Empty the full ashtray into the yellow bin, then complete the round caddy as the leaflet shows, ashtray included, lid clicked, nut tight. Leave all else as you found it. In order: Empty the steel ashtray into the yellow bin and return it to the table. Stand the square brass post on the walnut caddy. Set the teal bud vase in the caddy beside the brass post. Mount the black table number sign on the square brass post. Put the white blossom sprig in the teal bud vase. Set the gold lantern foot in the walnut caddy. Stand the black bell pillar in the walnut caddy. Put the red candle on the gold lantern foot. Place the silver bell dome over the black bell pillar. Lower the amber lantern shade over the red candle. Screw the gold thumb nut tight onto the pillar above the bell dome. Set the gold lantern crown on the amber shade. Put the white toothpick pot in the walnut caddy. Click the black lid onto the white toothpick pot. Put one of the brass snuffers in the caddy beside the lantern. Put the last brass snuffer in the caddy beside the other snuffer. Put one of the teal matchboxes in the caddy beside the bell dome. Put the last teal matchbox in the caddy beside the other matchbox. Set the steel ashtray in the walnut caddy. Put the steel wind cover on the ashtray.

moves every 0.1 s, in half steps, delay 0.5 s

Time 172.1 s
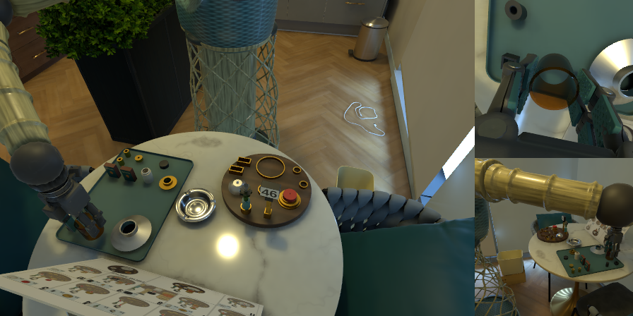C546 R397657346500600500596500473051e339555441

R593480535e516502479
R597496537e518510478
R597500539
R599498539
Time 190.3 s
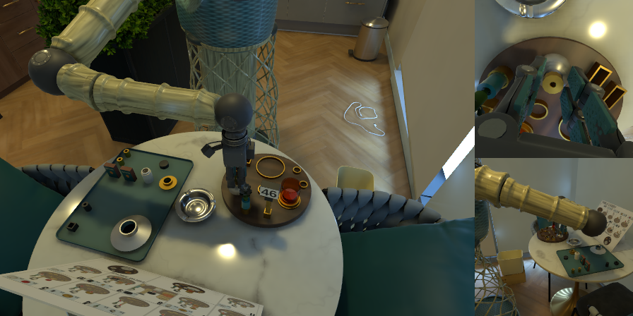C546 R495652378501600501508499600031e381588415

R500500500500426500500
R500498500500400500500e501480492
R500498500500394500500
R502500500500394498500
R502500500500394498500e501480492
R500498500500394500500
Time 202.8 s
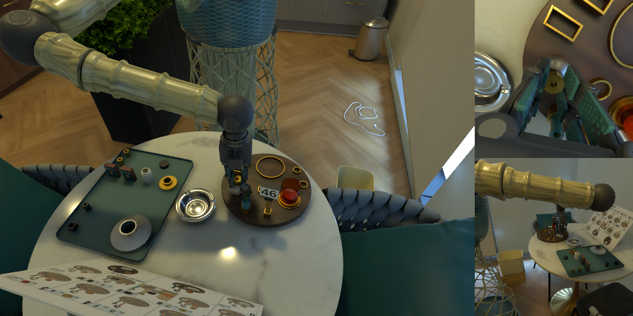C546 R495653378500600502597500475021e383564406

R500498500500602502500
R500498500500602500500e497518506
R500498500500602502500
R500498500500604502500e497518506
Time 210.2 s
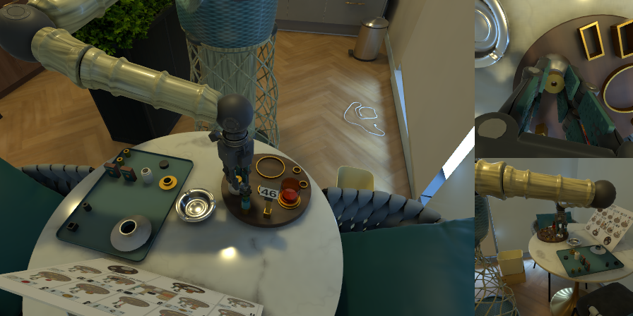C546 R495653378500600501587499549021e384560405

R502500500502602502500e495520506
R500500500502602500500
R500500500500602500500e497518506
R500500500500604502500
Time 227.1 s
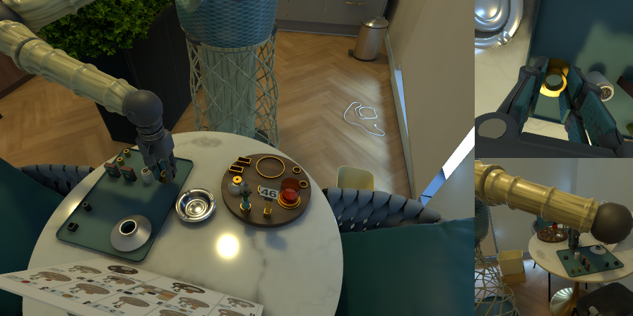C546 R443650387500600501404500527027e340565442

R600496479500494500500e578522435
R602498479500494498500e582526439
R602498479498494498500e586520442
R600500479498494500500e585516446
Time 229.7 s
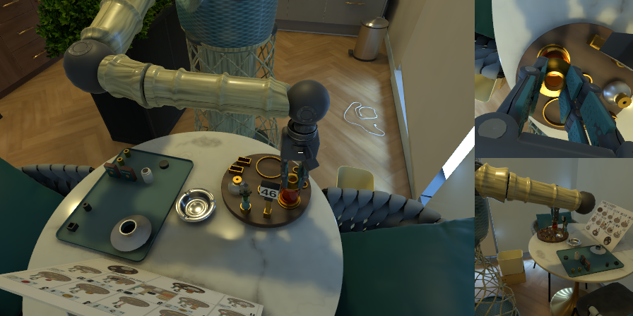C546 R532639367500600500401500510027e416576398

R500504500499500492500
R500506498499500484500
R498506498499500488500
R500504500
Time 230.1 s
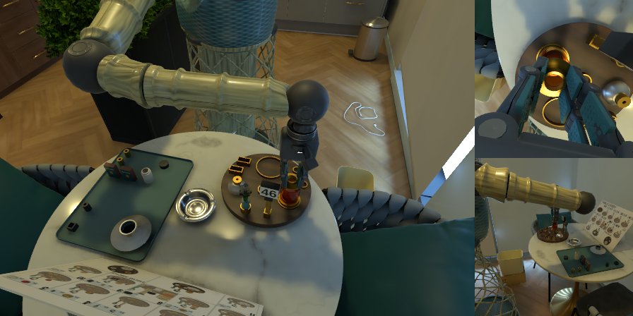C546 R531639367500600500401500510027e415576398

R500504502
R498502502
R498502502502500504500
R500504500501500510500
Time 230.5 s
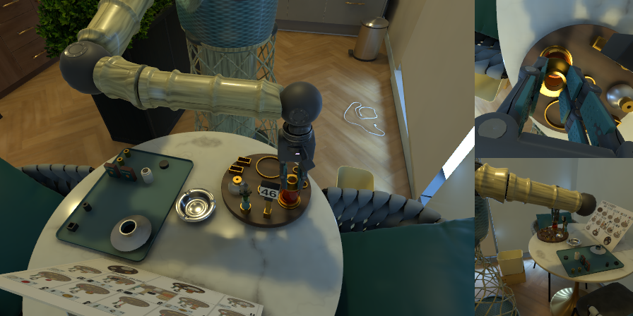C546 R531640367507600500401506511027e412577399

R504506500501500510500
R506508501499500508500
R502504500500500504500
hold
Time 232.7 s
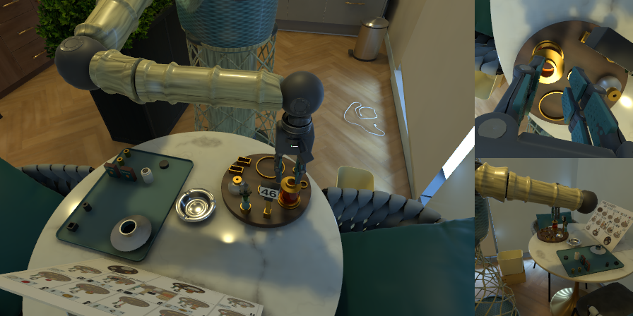C546 R527633368501600500401501510035e412574398

R397522525e409498548
R397520525e411496552
R399520523e415492554
R395522524e416488559
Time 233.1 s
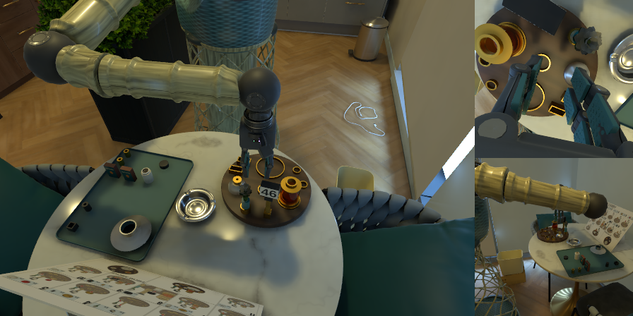C546 R503636374501600500401501510041e387573406

R397522525502498502500e418488561
R399520525e422486563
R399520523e423484567
R399520523e427482570
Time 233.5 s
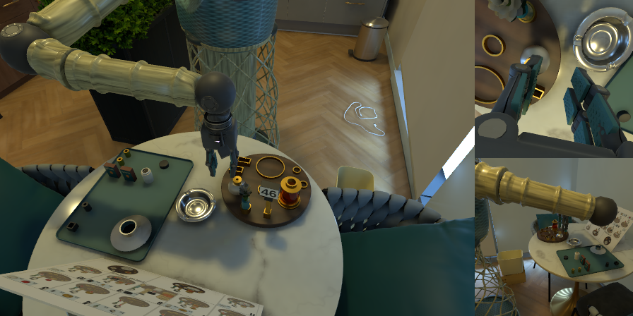C546 R481641379501600500401501510041e367572418

R399520525e431480572
R397520525e435478574
R405520523
R416518520
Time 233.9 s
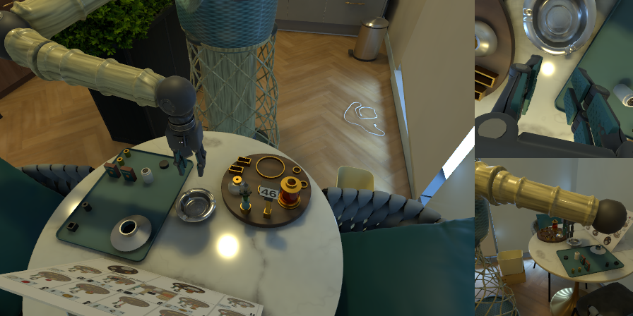C546 R458645384500600501400500510041e349569432

R432512516
R453508512
R473504508
R488502503
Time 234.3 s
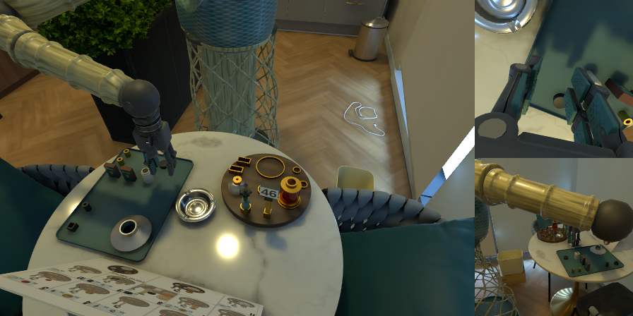C546 R436650389500600501400500509041e335564448

hold
hold
R504498500
R504504500
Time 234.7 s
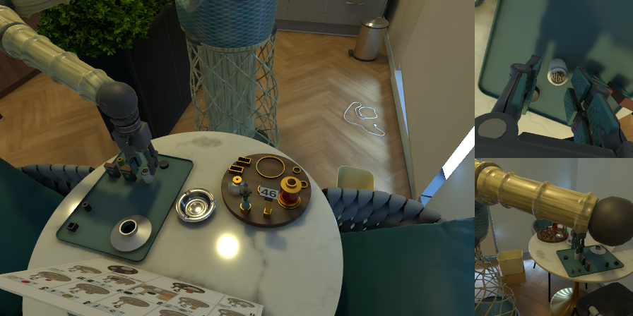C546 R425652392500600501400500509041e329560456

R502516500
R500526500
R500534502
R502534502
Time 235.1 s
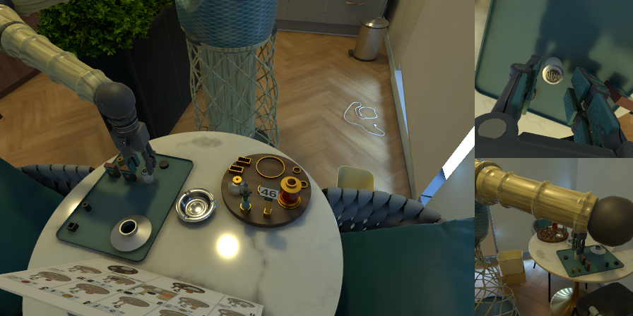C546 R425652392500600501400500510041e329560456

R502526502
R502516500
hold
hold
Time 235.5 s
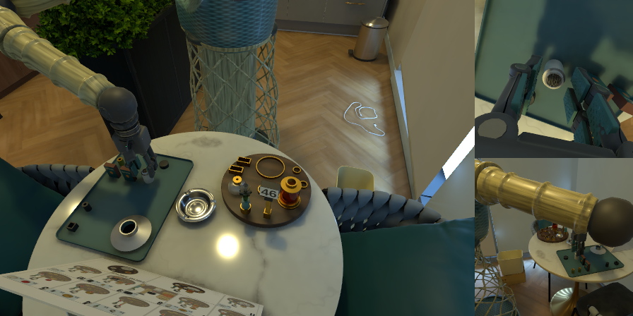C546 R425657392500600501400500510041e330562455

R500498500500500500481
hold
hold
hold
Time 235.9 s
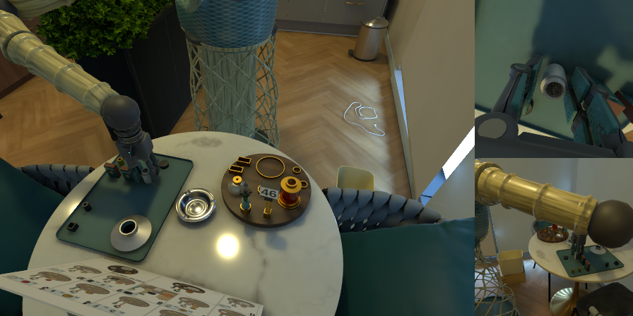C546 R425662392500600501400500510041e331563455

hold
hold
R502496500500500500490
R502484500
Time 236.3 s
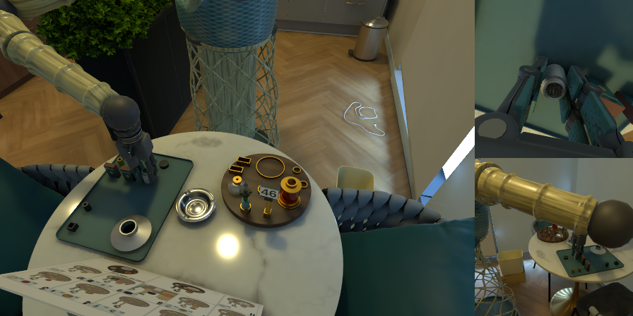C546 R425661392500600501400500510028e331563455

R504466500e495498508
R518444504500496500500
R537434507500492500500
R570448508500486500500
R595470513500482500500
R605488514500480502500e555530431
R607496514500478500500e561536431
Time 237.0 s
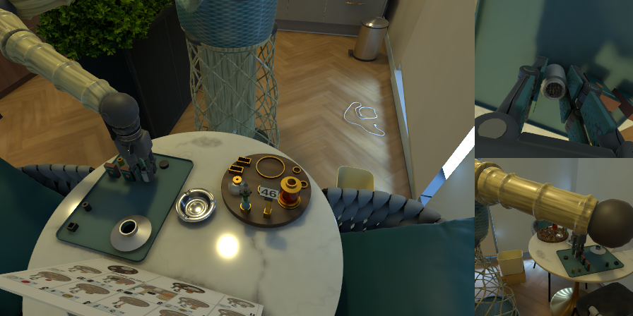C546 R425657392500600501400500509027e330562455

R607500516500476500500
R609500516500476500500
R611500512500478498500e577528431
R612498506500478498500e585530432
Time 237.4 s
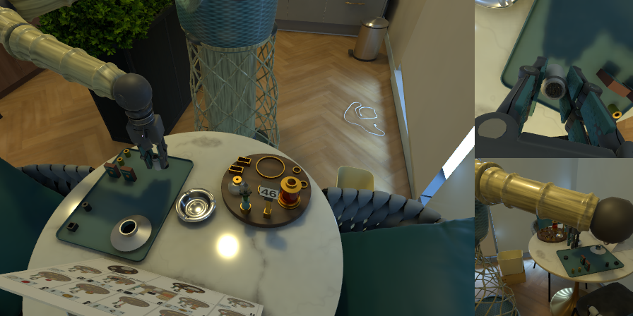C546 R441647394500600501400500498027e338564444

R609498498500478500500e588528434
R607498490500476500500e592522436
R607500476500476498500e594516440
R602500463500478498500e596512445
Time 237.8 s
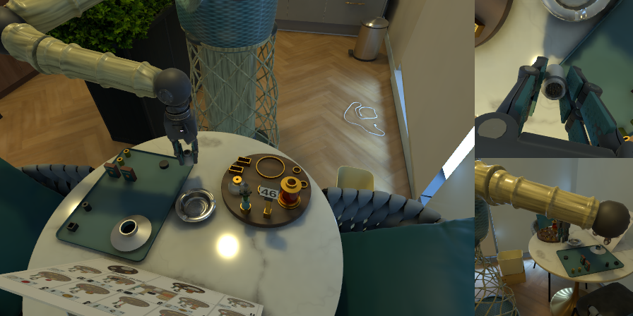C546 R465647398500600501402500481027e353571429

R591498446498478500500e589508452
R581498431498480500500e584502458
R567502430498484498500e571498466
R554506439498486498500e561502475
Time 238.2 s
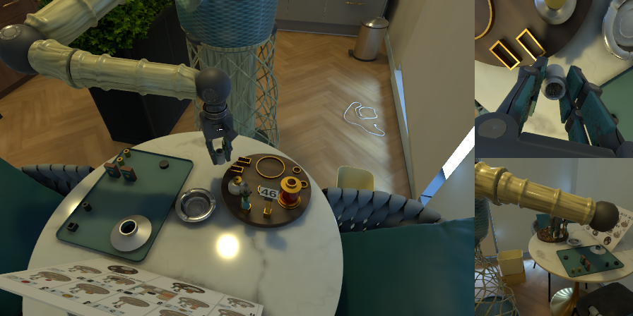C546 R488647396500600501407500464027e373576415

R538512457498490500500
R520516476498494500500
R509510489
hold
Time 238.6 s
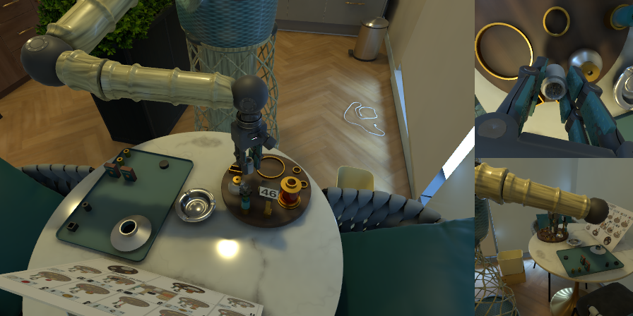C546 R507647384499600501414500450027e392577405

R498500500
hold
hold
hold
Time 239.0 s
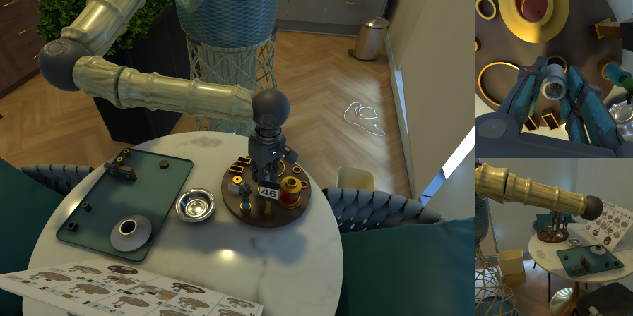C546 R515650375500600501417500444027e399578403

R500502500
R500504500
R500510502
R500514502
R500512500
R500508500
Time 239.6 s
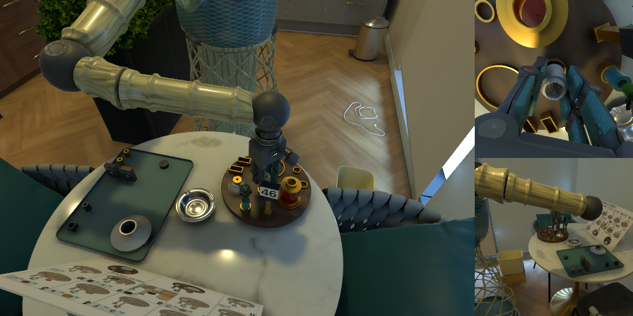C546 R515650375500600500417500444027e399578403

R502506500
R502506500
R500504500
R500504502
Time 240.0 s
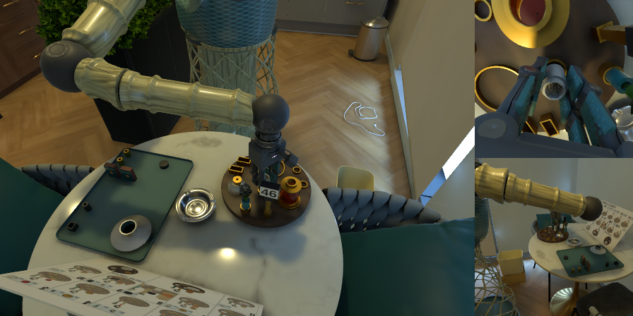C546 R515653375500600501417500444027e399579403

R500506502
R502506500
hold
hold
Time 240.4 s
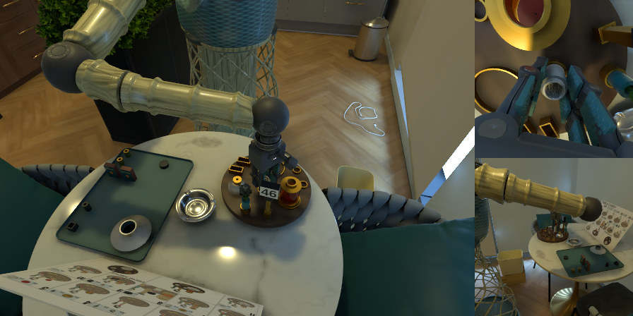C546 R515654375500600501417500444027e399579403

R500500502
hold
hold
hold
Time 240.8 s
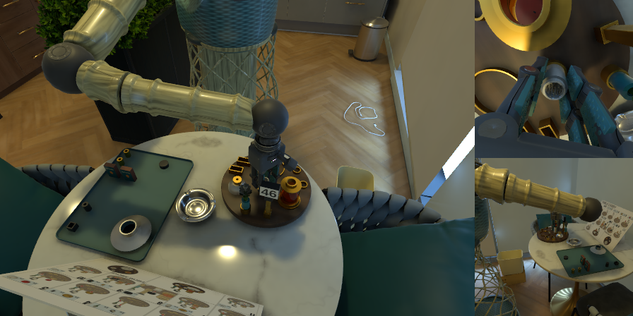C546 R515655375500600501417500444027e399580403

R500504500
R500508500
R500508500
R500506500
hold
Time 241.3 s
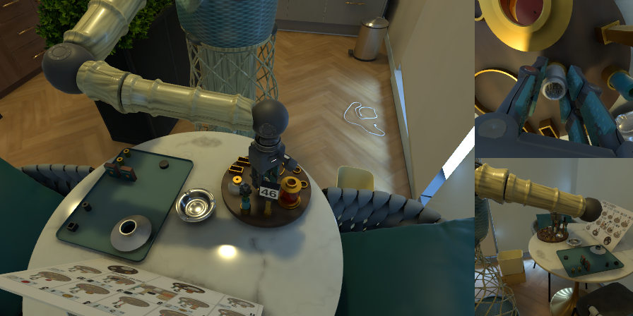C546 R515655375500600500417500444027e399580403

R502500502500500500510
R502500502500500500508
R500500500
R500500500
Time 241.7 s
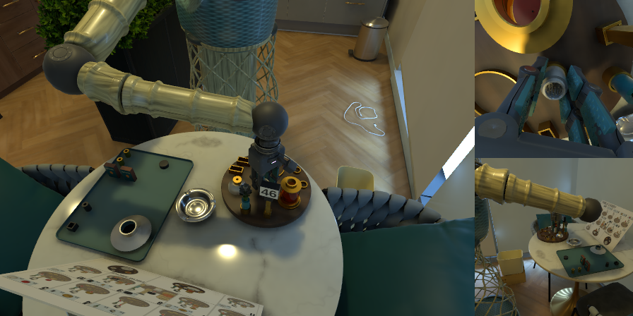C546 R514657375500600501417500444027e399580404

R500498500
R500486500e500500500
R500468500e498492498
R500450500e496480496
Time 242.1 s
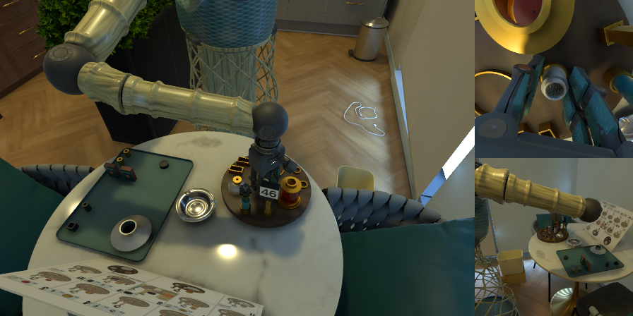C546 R515657375500600501417500444036e399580404

R496440502500502500500e492474495
R469450513500510500500e465478507
R437468526502518500507e436482520
R415492532502526500500e418496535
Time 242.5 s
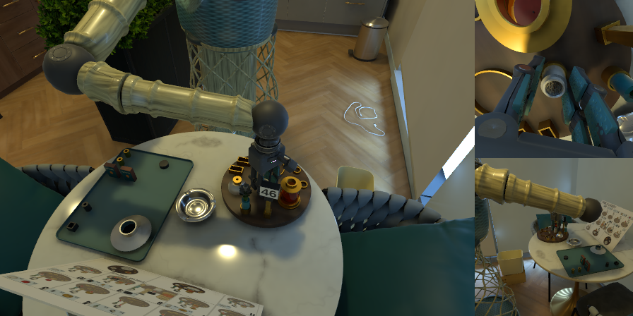C546 R514654375500600501417500444036e399580403

R408510536500528500500
R406522538500530502500
R406522538502530502500
R406524538502528500500e414502556
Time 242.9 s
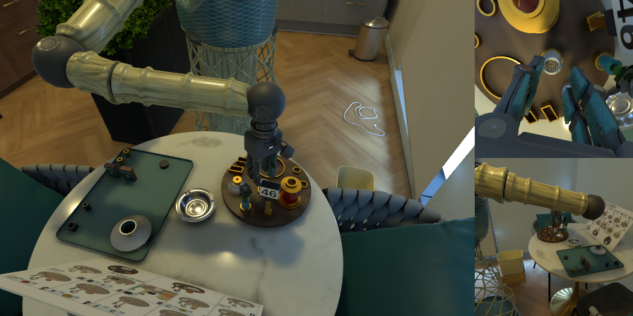C546 R508644378500600501413500450036e391575405

R406524538500528500500e414502562
R406522538500530500500e420494563
R408522538500530500500e422488565
R408524538502528500500e425488567
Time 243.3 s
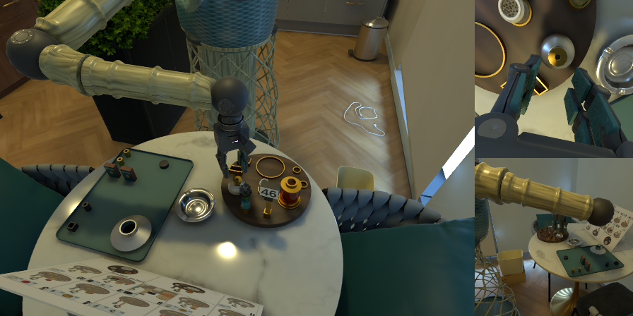C546 R488647386500600501404500470043e372574415

R408524538502528500500e429486570
R406522538500530502500e429482574
R408520536500528502500
R417520532500524500500
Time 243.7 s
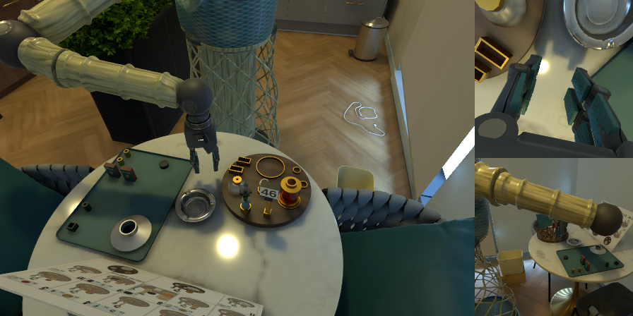C546 R467652394500600500400500492043e354573429

R431516528500522500500
R450512521502516500500
R468508515502510500500
R485504507
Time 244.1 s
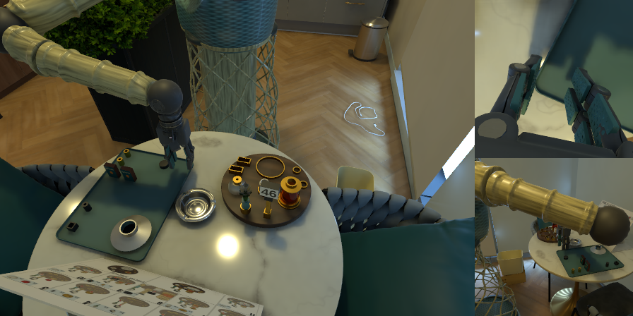C546 R447657402500600501401500514043e339569445

R494500501500502502500
hold
hold
R504500500
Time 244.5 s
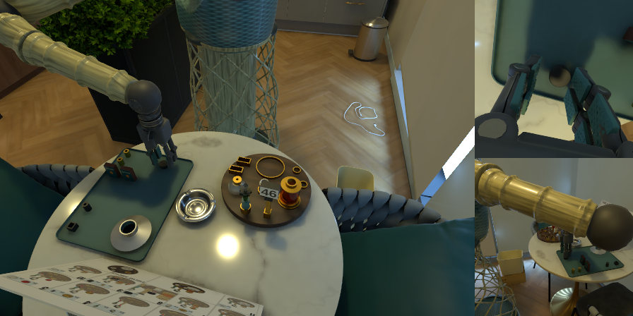C546 R436660407501600501403500525043e332566454

hold
R502506500
R500516500
R500522500
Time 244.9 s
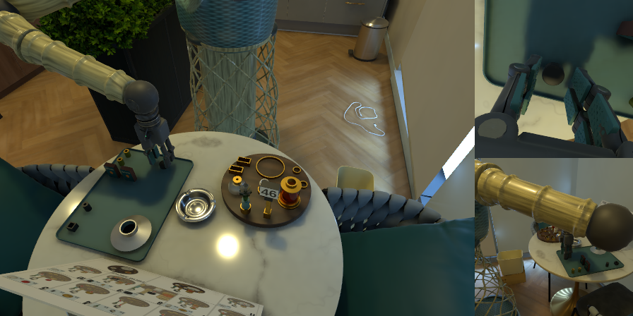C546 R434660407500600501404500527043e331565455

R502524500
R502518500
hold
hold
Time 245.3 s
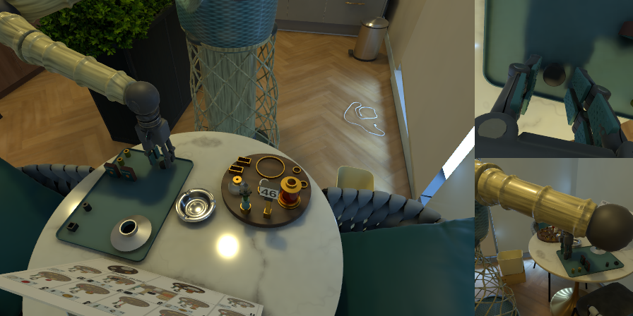C546 R434662407500600501404500527043e331566455

R500500502500500500480
hold
hold
hold
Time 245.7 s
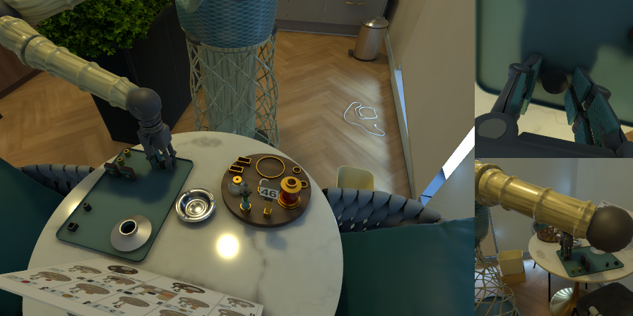C546 R434666407500600501404500527043e332567454

hold
hold
R502498500500500500490
R502486500
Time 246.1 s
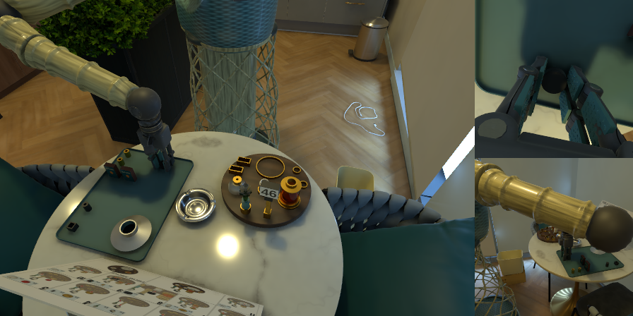C546 R434665407500600501404500527029e332567454

R502470500
R506448497e495492506
R517432492
R539428486
R563434476
R581454469
R590474466
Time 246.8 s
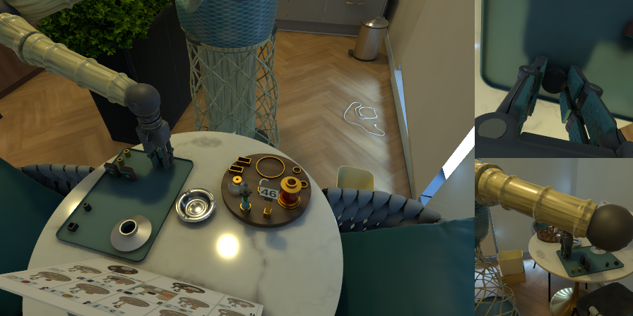C546 R435661407500600501404500527029e331566455

R592488464e569530424
R596494463e575536427
R596500463e579532429
R598500463e583526431
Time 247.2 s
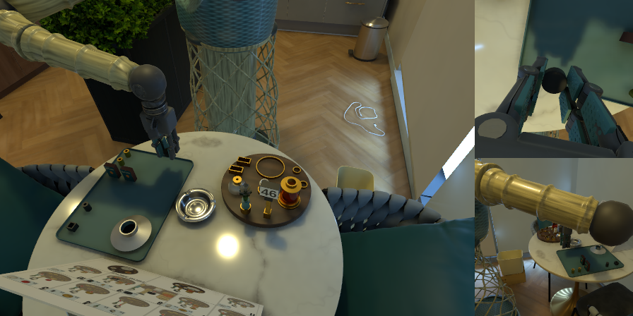C546 R444647403500600501404500527028e334564450

R596500465e582522437
R598500465e584522441
R596498465e585520446
R594498462e585516450
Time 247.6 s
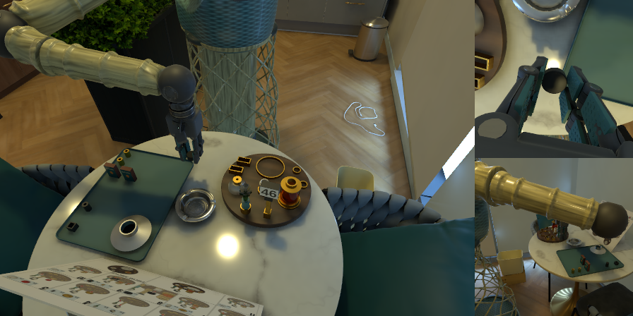C546 R467644394500600501404499527028e353572429

R594500462e587514454
R592502464e586514460
R583504470
R571508474
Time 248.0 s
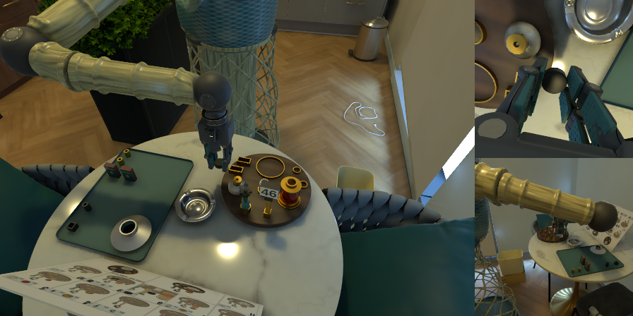C546 R488644386500600501404499527028e372577416

R548512482
R527512488
R511508495
hold
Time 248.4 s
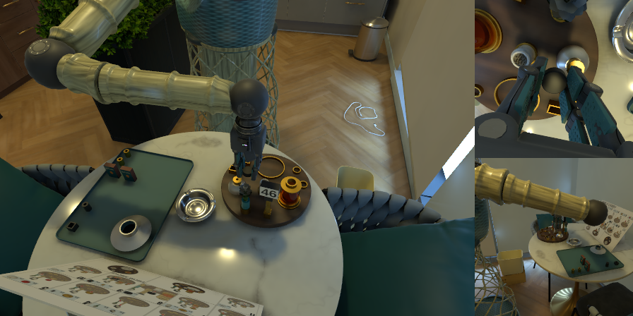C546 R507645378500600501404499527028e391580406

R500500502
hold
R500500502500500498500
R498502502499500494500
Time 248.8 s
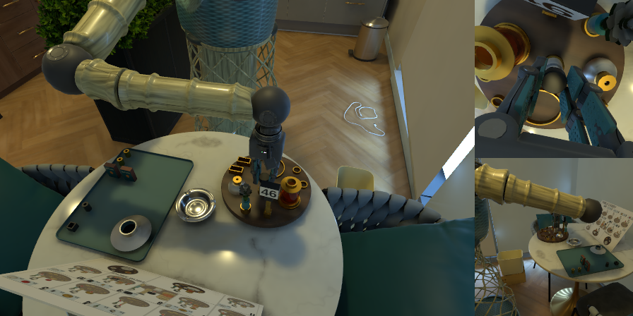C546 R515647375500600501404500527028e399581404

R496504502497500490500
R496506502495500486500
R498506502495500486500
R498506500497500490500
